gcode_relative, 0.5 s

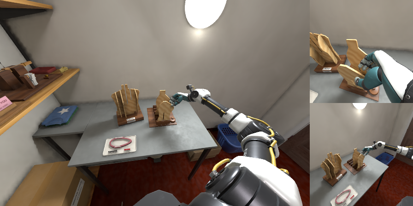R 517 -497 226, 30 64 -71, 91 -42 0, 29, tips 15 26 124, 21 69 125, 4 69 125, -13 69 122, -27 71 109. Base. Head -33 36. Camera 78 -54 696, 66 -44 -61, -54 -84 1

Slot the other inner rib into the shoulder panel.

G91 G1 X4.3 Y9.2 Z-6.9 A0.3 B0.4 C0.5 S22.5
M100 (thumb) -0.1 2.8 0.5
M100 (index) -0.5 -1.6 0.7
M100 (middle) -0.1 -3.4 0.7
M100 (little) 0.0 -1.1 0.0
